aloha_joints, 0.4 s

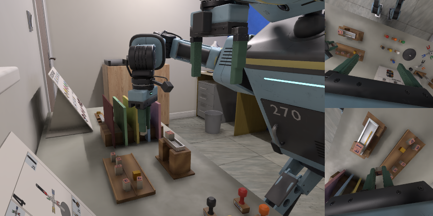R joints -32 127 67 114 102 -82 105, 479 -262 128, 0 0 -100, 74 67 0, 19. L joints 141 9 -72 91 -71 110 -92, 432 -6 313, 0 0 -100, 0 100 0, 110. Torso joints 310. Base. Camera 735 349 365, -45 -86 -26, -89 46 -1
[2.467, 0.162, -1.250, 1.586, -1.233, 1.921, -1.606, 1.00, -0.566, 2.217, 1.172, 1.983, 1.781, -1.425, 1.829, 0.17, 0.310, 0.000, 0.000, 0.000]

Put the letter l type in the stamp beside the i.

[2.466, 0.162, -1.251, 1.587, -1.234, 1.920, -1.606, 1.00, -0.534, 2.217, 1.178, 2.086, 1.796, -1.423, 2.227, 0.00, 0.311, 0.000, 0.000, 0.000]
